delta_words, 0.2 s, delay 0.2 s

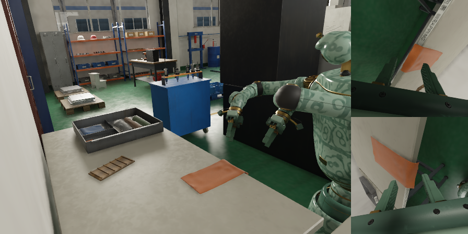R 236 479 1044, -33 73 -60, 35 69 63, 50. L 385 478 958, -59 74 -34, -45 -64 -62, 50. Base. Camera 570, -2 32 95, 100 7 0

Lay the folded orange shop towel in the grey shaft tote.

R right 4 down 17 near 2 tipnear 9 cw 3 tipleft 6 L left 14 down 18 near 16 tipnear 8 cw 6 tipleft 8
